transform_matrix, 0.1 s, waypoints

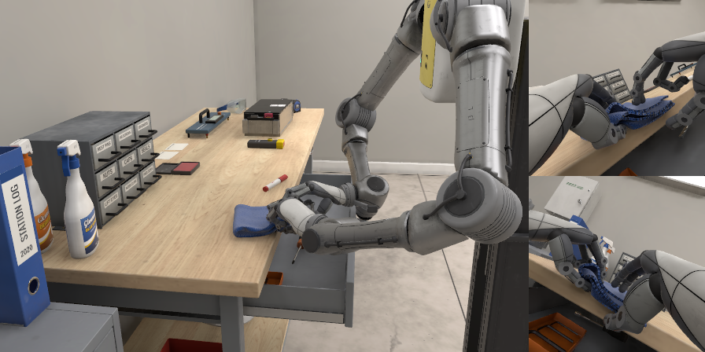R 441 79 167, 70 37 -61, 62 13 78, 48, tips 13 19 134, 25 83 136, 7 83 135, -11 43 71. L 469 141 170, 52 -55 -66, -62 29 -73, 10, tips 17 -40 132, 25 -66 134, 6 -65 134, -11 -44 69. Camera 281 1288 688, 18 -93 -32, -98 -18 -3
right matrix: -0.364 0.617 0.698 0.441 0.921 0.127 0.369 0.079 0.139 0.777 -0.614 0.167; gripper: 0.048; thumb: 0.013 0.019 0.134; index: 0.025 0.083 0.136; middle: 0.007 0.083 0.135; ring: -0.011 0.043 0.071
left matrix: -0.590 -0.617 0.520 0.469 -0.786 0.292 -0.546 0.141 0.185 -0.731 -0.657 0.170; gripper: 0.010; thumb: 0.017 -0.040 0.132; index: 0.025 -0.066 0.134; middle: 0.006 -0.065 0.134; ring: -0.011 -0.044 0.069

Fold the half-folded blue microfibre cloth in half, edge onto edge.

right matrix: -0.364 0.617 0.698 0.441 0.922 0.134 0.363 0.080 0.130 0.776 -0.618 0.166; thumb: 0.014 0.019 0.134; ring: -0.011 0.043 0.070
left matrix: -0.594 -0.616 0.518 0.468 -0.783 0.297 -0.546 0.142 0.183 -0.730 -0.659 0.172; gripper: 0.000; thumb: 0.018 -0.053 0.128; index: 0.024 -0.060 0.132; middle: 0.006 -0.058 0.131; ring: -0.011 -0.044 0.066
